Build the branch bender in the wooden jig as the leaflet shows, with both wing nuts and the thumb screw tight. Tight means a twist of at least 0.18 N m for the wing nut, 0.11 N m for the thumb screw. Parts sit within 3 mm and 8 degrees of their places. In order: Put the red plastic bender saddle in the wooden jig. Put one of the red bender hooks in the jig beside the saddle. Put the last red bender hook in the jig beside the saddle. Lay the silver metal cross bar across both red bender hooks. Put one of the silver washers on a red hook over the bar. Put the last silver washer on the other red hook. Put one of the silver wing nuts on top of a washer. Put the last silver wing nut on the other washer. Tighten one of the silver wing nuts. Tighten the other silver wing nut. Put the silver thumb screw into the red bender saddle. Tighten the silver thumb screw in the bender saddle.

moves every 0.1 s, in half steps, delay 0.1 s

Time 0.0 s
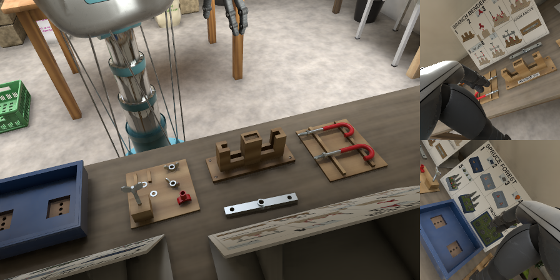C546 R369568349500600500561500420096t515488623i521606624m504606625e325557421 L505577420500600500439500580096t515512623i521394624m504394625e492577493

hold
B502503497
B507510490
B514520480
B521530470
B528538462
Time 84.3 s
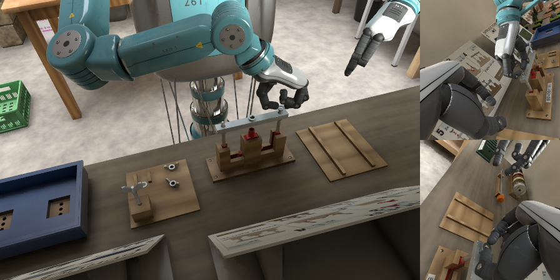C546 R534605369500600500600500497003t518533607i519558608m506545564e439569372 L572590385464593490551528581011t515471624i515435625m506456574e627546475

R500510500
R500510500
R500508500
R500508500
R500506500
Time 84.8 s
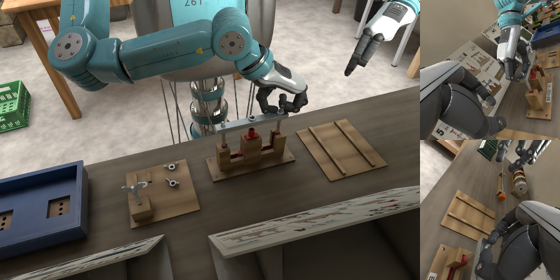C546 R534607369500600500600500497003t518533607i519558608m506545564e439570373 L572590385464593490551528581011t515471624i515435625m506456574e627546475

hold
R500500500
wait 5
Rt500502499i500498499
Rt500501500i500499500
Rt500499500i500501500
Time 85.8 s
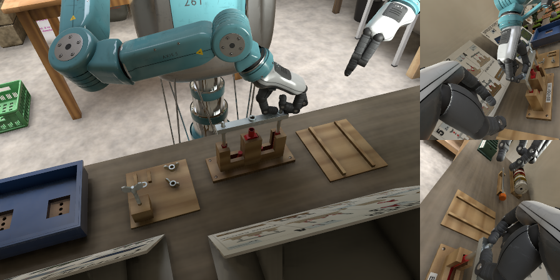C546 R534607369500600500600500497003t518533607i518559608m506545564e439570373 L572590385464593490551529581011t515471624i515435625m506456574e627546475

Rt500498500i500502500
Rt500497500i500503500
Rt500496500i500504500
hold
hold
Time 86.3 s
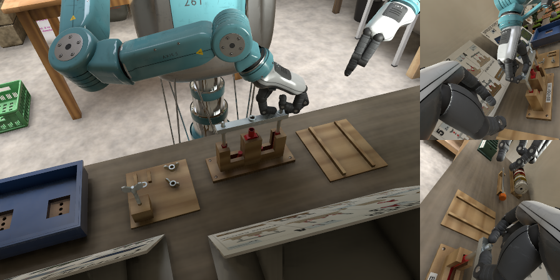C546 R534607369500600500600500497010t518529606i519562608m506545564e439570373 L572590385464593490551529581011t515471624i515435625m506456574e627546475

R500496500t499498500i499503500m500499503
R499488502i499503500m500499505
R497472500t500499500m500499507
R494454498500502500500m500500506
R474446490498506499500t499496500i499505500m500500505
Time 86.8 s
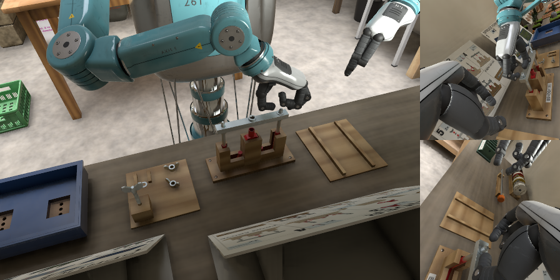C546 R533600369501600500600499496013t518527606i518566608m506543572e439568372 L572590385464593490551529581011t515471624i515435625m506456574e627546475

R441452483497512497500t499490501i499511500
R412468473498516496500t498489503i498514503
R393488467500516494500t498490503
R387508465500516497500i499505502
R387524465500516497500
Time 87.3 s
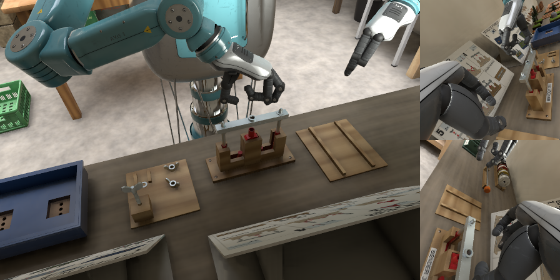C546 R508596361505600498598495482033t515514610i515580610m506543574e416566374 L572590385464593490551529581011t515471624i515435625m506456574e627546475

R390536467500514497500t500499500
R393544467498514496500
R396552467498514496500e405494557
R399560467500514497500
R404568469500514497500
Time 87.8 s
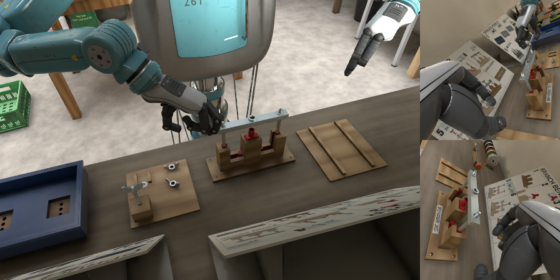C546 R481609353508600496595491470034t515513609i515580610m506543574e390566388 L572590385464593490551529581011t515471624i515435625m506456574e627546475

R410574472500514497500
R422576474500512497500
R439572478500512497500
R455560485500510497500
R471544491500506497500
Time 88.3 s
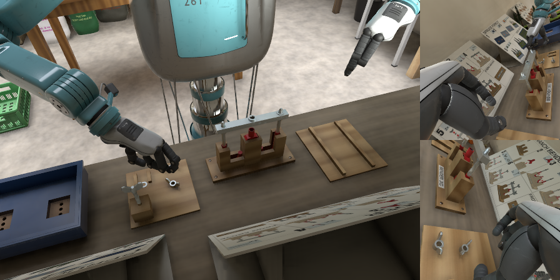C546 R465626347511599495591488461034t515513609i515580610m506543574e380567398 L572590385464593490551529581011t515471624i515435625m506456574e627546475

R484526494498504499500
hold
R498502499
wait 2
R503502500t500496507i500505508
R504504498502500501500t500492513i500508515
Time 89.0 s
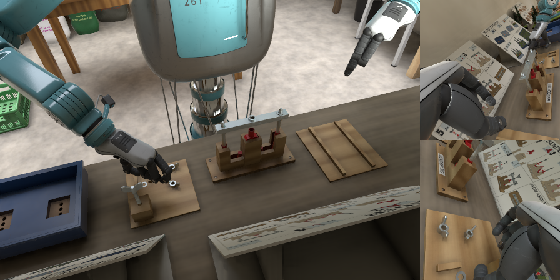C546 R463629347511599494590488459035t515512611i515582612m506543574e379568399 L572590385464593490551529581011t515471624i515435625m506456574e627546475

R508508497t500490513i500510513
R511512496500500503500t501493508i500506506
R511514496502500504500t501496503
R510514495
R508512497502500501500t500499500
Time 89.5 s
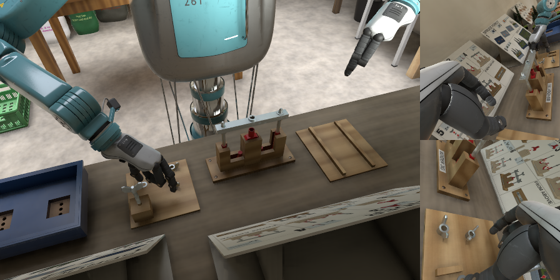C546 R465632346509600496591490459051t516502624i515592625m506543574e382570397 L572590385464593490551528581011t515471624i515435625m506456574e627546475

R507508498t499499500
hold
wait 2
R500502500
R498504499
R500508500500500503500
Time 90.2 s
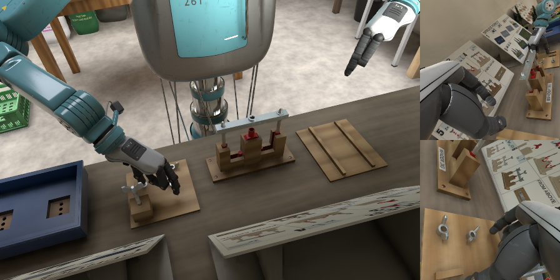C546 R466634345509600496591491459052t515501624i515592625m506543574e383571397 L572590385464593490551529581011t515471624i515435625m506456574e627546475

R500510500
R501508498500494500500
R502508494500486500500
R506506490500478500500
R511504488500472500500
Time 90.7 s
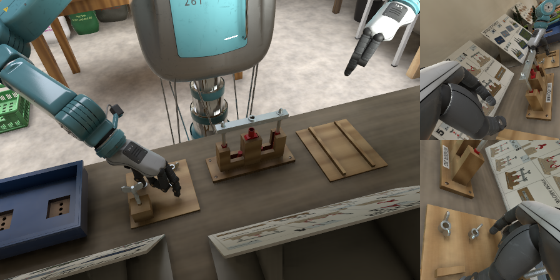C546 R466635345508600497593492465053t516500624i515592625m506543574e386572395 L572589385464593490551529581011t515471624i515435625m506456574e627546475

R511498488500474500500t498502500
R509492489498478499500
R502486494498486499500
R497482500500494500500t500503500i500496497
R490488502502496501500t500506496i500491488
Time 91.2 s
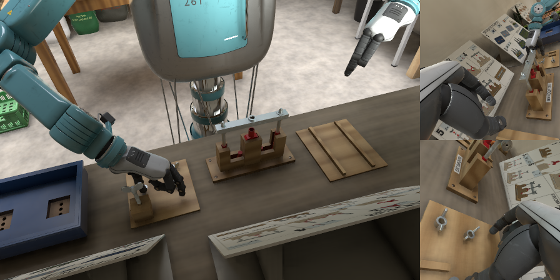C546 R468633343508600498598492483050t515502624i515591625m506543574e389572392 L572590385464593490551528581011t515471624i515435625m506456574e627546475

R486496501500494503500t501510489i501487483
R482500503500492506500t501512483i501489486
R482502503500492506500t501509486i502490493
R482502503502492504500t500510492i501490499
R482502503502492504500t501510497i501495500
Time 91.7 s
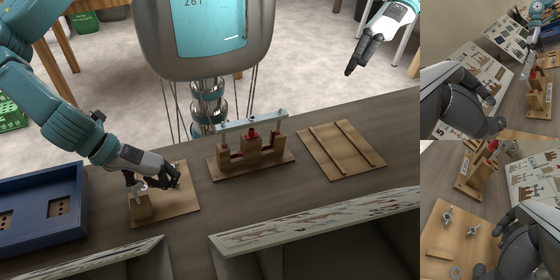C546 R464632343505600499599495489027t516516608i517574608m506543574e388571392 L572590385464593490551529581011t515471624i515435625m506456574e627546475

R480502504502492504500t500505499i500496500
R482504503500492503500
R482504503499494504500
R485502502500494506500t500501500i500499500
R489502504
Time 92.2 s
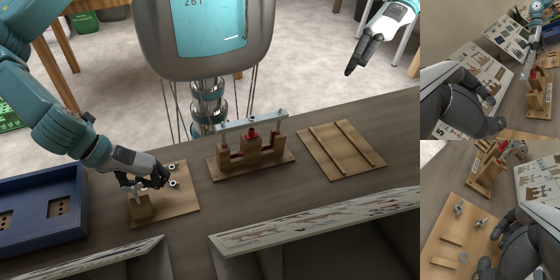C546 R459633344501600500600499495018t516523606i517568608m506543574e387570393 L572590385464593490551529581011t515471624i515435625m506456574e627546475

R493502502502496501500t501503500
Rt500501499i500498499
Rt501502500i500499500
Rt500501500i500498500
Ri500501500
R499500502500496500500t500502500i500499500
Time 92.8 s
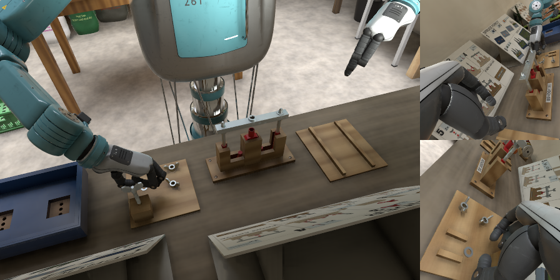C546 R458633344500600500600500498014t517526606i517566608m506543574e387570393 L572590385464593490551529581011t515471624i515435625m506456574e627546475

R496500507500478500500i500498500
R495500512499458502500t501503499i501496499m500500497e515498483
R497504513500454500500t500501500i500499500m500500501
R496510510500462500500i500501500m500500501
R498522506500478500500
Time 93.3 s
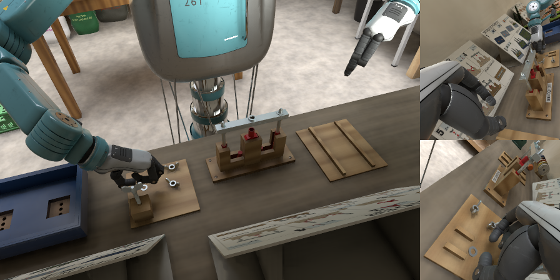C546 R457634347500600500597500525010t517528606i518564607m506543573e390570390 L572590385464593490551528581011t515471624i515435625m506456574e627546475

R499530502
R499530502
R500524500
R500516500
R500508500t500503500i500497500
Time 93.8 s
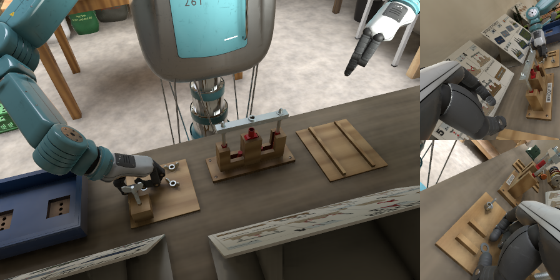C546 R456641347500600500595500531011t517528606i518566608m506543574e392573389 L572590385464593490551528581011t515471624i515435625m506456574e627546475

Rt500505500i500495500
hold
Ri501496501
Ri500496501
Rt500501500i500496500
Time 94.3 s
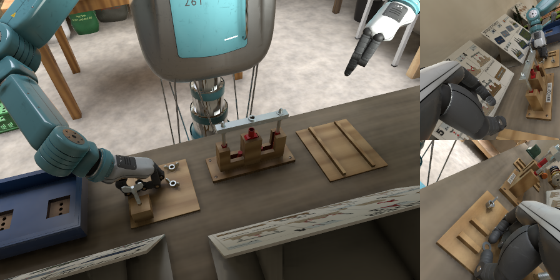C546 R456641347500600500595500531004t517533606i518560608m506543574e392573389 L572590385464593490551529581011t515471624i515435625m506456574e627546475

Rt500502500i500495500
Rt500499499i500499499
Rt501502498i501498498m500500498
Ri501497498m500500497
Rt501504499m500500497
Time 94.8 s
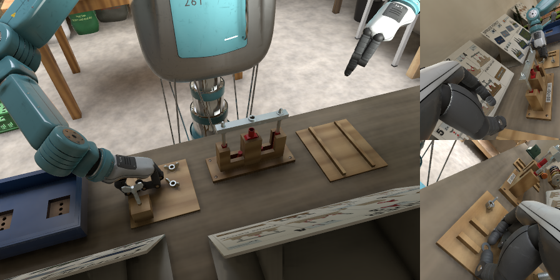C546 R456641347500600500595500531003t518533606i519559607m507543572e392573390 L572590385464593490551528581011t515471624i515435625m506456574e627546475

Rt500503499m500500497
R500502500m500500497
Rm500500497
Rm500500497
hold
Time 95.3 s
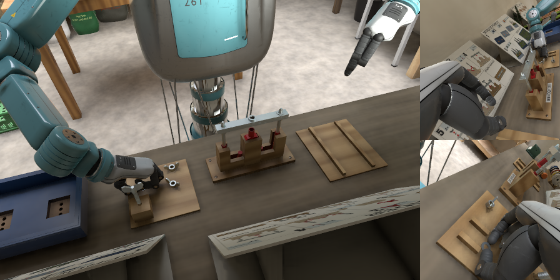C546 R456641347500600500595500531003t518533606i519559607m507544567e392573389 L572590385464593490551529581011t515471624i515435625m506456574e627546475

R500498500m500500497
R500492500
R502482501
R507472501
R524452505
R545432513
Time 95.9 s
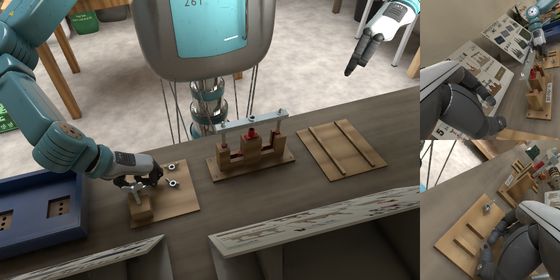C546 R457636347500600500595500531003t518533607i519559608m507544565e391571389 L572590385464593490551529581011t515471624i515435625m506456574e627546475

R564418519
R574414522e518474473
R578416523
R581418523
R585422524
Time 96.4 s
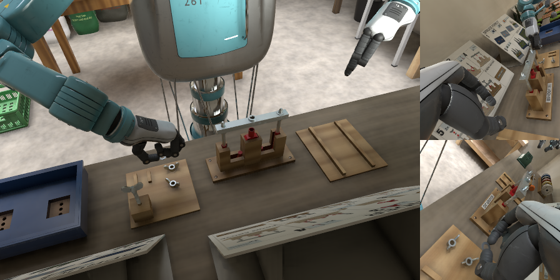C546 R475615353500600499595501531003t518533607i519559608m507544565e397566382 L572590385464593490551528581011t515471624i515435625m506456574e627546475

R590428525
R595442528
R595460528
R578488523
R553510515e540502487
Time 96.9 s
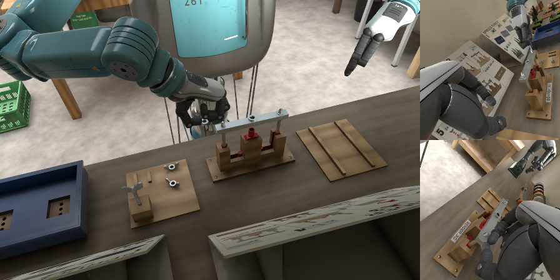C546 R499600359499600500595501531003t518533607i519559608m507544565e413564374 L572590385464593490551528581011t515471624i515435625m506456574e627546475

R526514507
R509506502
hold
hold
hold
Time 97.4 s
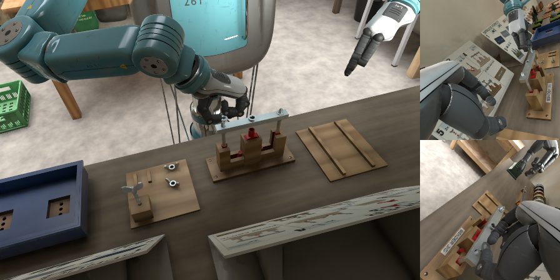C546 R504602361500600500595500531003t518533607i519559608m507544565e416564373 L572590385464593490551529581011t515471624i515435625m506456574e627546475

R498502499
R498504499
R498508499
R497510500
R497510500
R498510499
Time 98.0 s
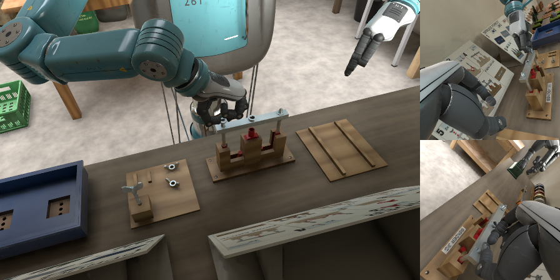C546 R504604361500600500595500531003t518533607i519559608m507544565e415565373 L572590385464593490551528581011t515471624i515435625m506456574e627546475

R500510500
R500510500
R500510500
R500510500
R500508500
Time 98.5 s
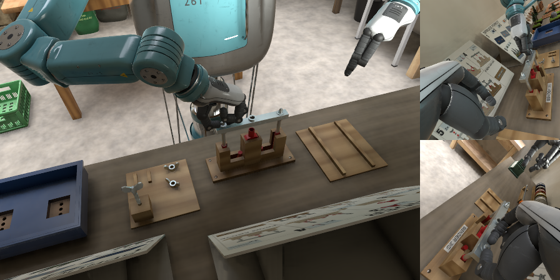C546 R504607361500600500595500531003t518533607i519559608m507544565e415566374 L572590385464593490551528581011t515471624i515435625m506456574e627546475

R500506500
R500504500
hold
hold
Rt500502499i500498500
Rt500501500i500499500
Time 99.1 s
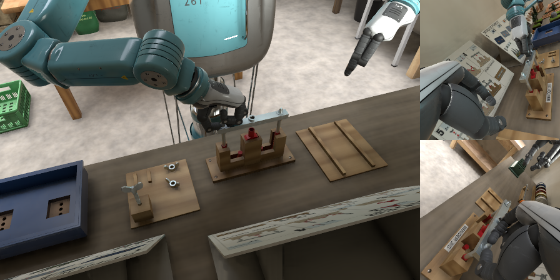C546 R504607361500600500595500531003t518533607i519558607m507544565e415566374 L572590385464593490551529581011t515471624i515435625m506456574e627546475

Rt500499500i500501500
Rt500498500i500502500
Rt500497500i500503500
Rt500496500i500504500
Rt500496500i500505500
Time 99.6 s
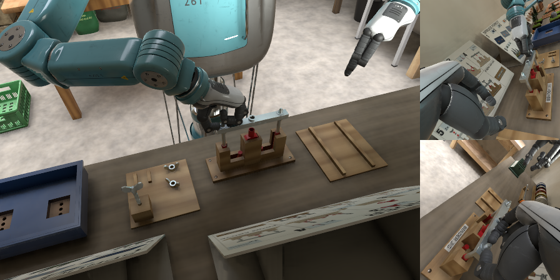C546 R504607361500600500595500531006t518531606i519560607m507544565e415567374 L572590385464593490551529581011t515471624i515435625m506456574e627546475

Rt500496500i499504500
R500498500t500497500i499506500m500500502
R500490500i498505501m500500505
R500470500t500501500m500500506
R500444500i500500501m500500506
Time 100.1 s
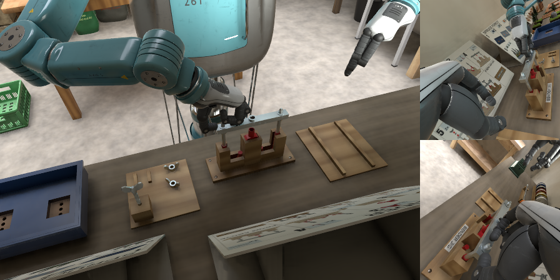C546 R504606361500600500595500531014t518526606i517568607m507543568e415565374 L572590385464593490551528581011t515471624i515435625m506456574e627546475

R501446498i500498500m500500504
R500470500m500500503
hold
R500500500
hold
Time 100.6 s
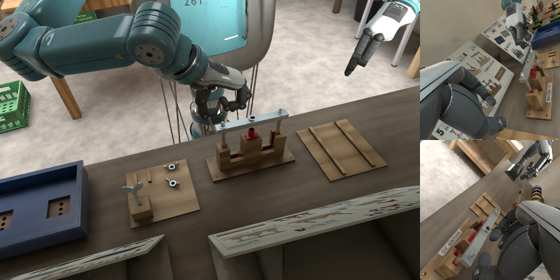C546 R504597361500600500595500531012t518528606i517566608m507543574e416562372 L572590385464593490551528581011t515471624i515435625m506456574e627546475

Rt500500501i500501502m500500501
Rt500494509i499509511m499501512
Rt500480517i500524517m498512533
Rt499469516i502532514m498542547
Rt498468508i504526505m498555538
Rt499479501i504512500m500546518
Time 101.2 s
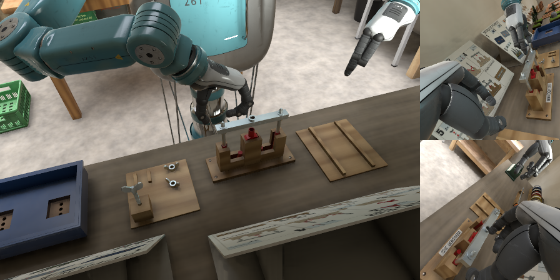C546 R504597361500600500595500531076t517498625i518600626m504578623e416562372 L572590385464593490551529581011t515471624i515435625m506456574e627546475

Rt498489498i503506498m500528502
Rt499496499m500513499
hold
Rt499505501i500497500m500492500
R496496499t500511501i500491500m500487500
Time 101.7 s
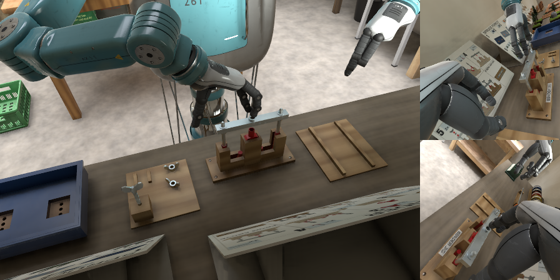C546 R504597361500600500595500531094t515491624i521599626m504601625e416562372 L572590385464593490551529581011t515471624i515435625m506456574e627546475

R490492496500498500500t500512501m500488500
R484488494500496500500t500513500i500495498m500488500
R481490491500494500500t500512500i500493499m500488500
R478490491500492500500t500512500i500489500m500488500
R474494490500490500500t500512500i500487500m500488500
